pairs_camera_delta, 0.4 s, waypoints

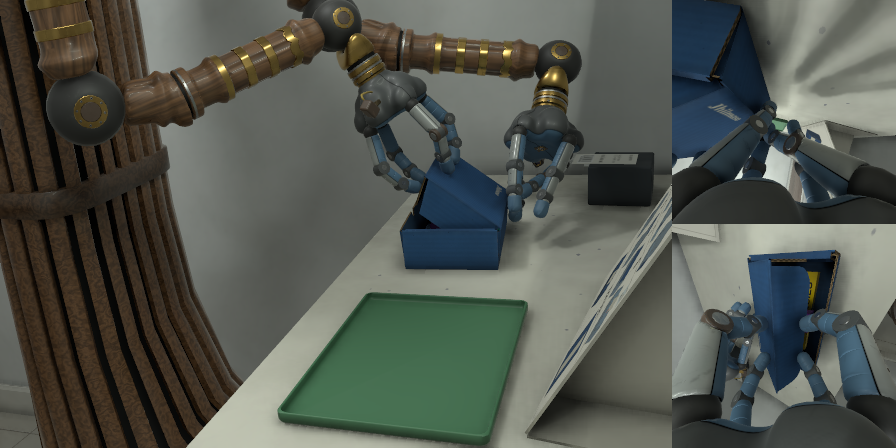R 159 -91 1288, 56 82 13, -37 11 92, 68, tips 0 -44 179, 43 0 178, 0 44 180, -44 -1 180. L 321 -30 1278, -26 90 -34, 77 41 50, 0, tips 0 -28 161, 24 -5 188, -1 -36 190, -24 -3 188. Base. Camera 1254, -9 -95 -30

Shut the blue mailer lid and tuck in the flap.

R: position x=-3 y=+23 z=+9 rotation rx=-0.8 ry=+0.7 rz=-2.3 grip=-3 thumb thumb_x=+0 thumb_y=+0 thumb_z=+0 index index_x=+0 index_y=+0 index_z=+1 middle middle_x=-2 middle_y=-3 middle_z=+0 ring ring_x=+1 ring_y=+2 ring_z=-1 | L: position x=+0 y=+0 z=+0 thumb thumb_x=+0 thumb_y=-2 thumb_z=-2 index index_x=+8 index_y=+0 index_z=+1 middle middle_x=+0 middle_y=+4 middle_z=-1 ring ring_x=-8 ring_y=+0 ring_z=+1 | base forward=+0 left=+0 turn_left=+0.0
